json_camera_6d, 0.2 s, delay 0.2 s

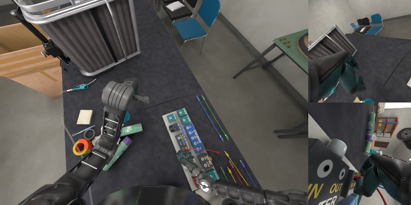R 219 350 754, 12 -58 80, -99 -13 5, 12, tips 17 28 107, 18 66 108, 6 44 74, -10 40 66. L -91 -46 529, 0 36 93, 0 93 -36, 11, tips 18 -28 106, 18 -65 107, 6 -43 75, -10 -41 66. Base. Head 0 69. Camera 895, 0 -36 -93
{"right": {"position": [0.219, 0.350, 0.754], "rotation": [-0.071, 0.802, 0.594, -0.990, -0.128, 0.054], "gripper": 0.012, "thumb": [0.017, 0.028, 0.107], "index": [0.018, 0.066, 0.108], "middle": [0.006, 0.044, 0.074], "ring": [-0.010, 0.040, 0.066]}, "left": {"position": [-0.091, -0.046, 0.529], "rotation": [1.000, 0.001, 0.000, -0.001, 0.932, -0.363], "gripper": 0.011, "thumb": [0.018, -0.028, 0.106], "index": [0.018, -0.065, 0.107], "middle": [0.006, -0.043, 0.075], "ring": [-0.010, -0.041, 0.066]}, "base": [0.000, 0.000, 0.000], "head": [0.000, 1.200]}

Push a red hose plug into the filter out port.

{"right": {"position": [0.191, 0.346, 0.702], "rotation": [0.111, 0.903, 0.415, -0.987, 0.148, -0.058], "gripper": 0.012, "thumb": [0.018, 0.028, 0.107], "index": [0.017, 0.066, 0.108], "middle": [0.006, 0.044, 0.074], "ring": [-0.010, 0.040, 0.066]}, "left": {"position": [-0.091, -0.046, 0.529], "rotation": [1.000, 0.001, 0.000, -0.001, 0.932, -0.363], "gripper": 0.011, "thumb": [0.017, -0.028, 0.106], "index": [0.018, -0.065, 0.107], "middle": [0.006, -0.043, 0.075], "ring": [-0.010, -0.041, 0.066]}, "base": [0.000, 0.000, 0.000], "head": [0.000, 1.200]}
